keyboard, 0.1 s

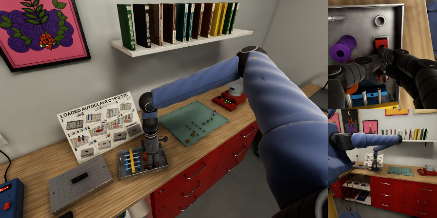R -64 708 489, 0 99 -13, 18 -13 -97, 0, tips 0 -13 176, 15 2 174, -15 13 178. Base. Camera 752, 0 59 81, 100 0 0

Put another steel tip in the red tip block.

> thumb 0 -3 0 index 0 3 0 middle 0 2 0
